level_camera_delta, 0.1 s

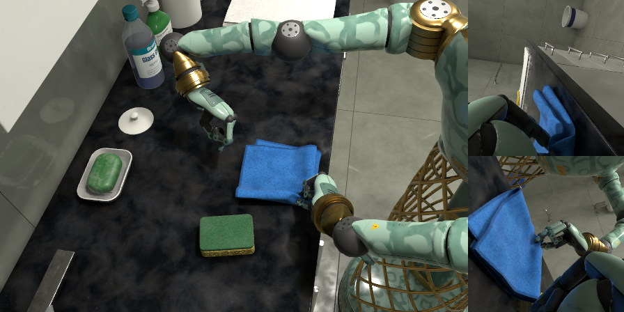R -78 656 502, -11 86 -50, 85 -18 -49, 0, tips 18 38 68, 14 40 105, 5 37 62. L 73 699 407, -50 82 29, -26 18 -95, 0, tips 11 -34 104, 14 -49 106, 6 -38 53. Camera 724, -6 81 59, 100 7 0

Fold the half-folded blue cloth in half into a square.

R500498502500500500500t499500500i500500500m500500500 L500490501500499498501t502491497i501509497m500500500
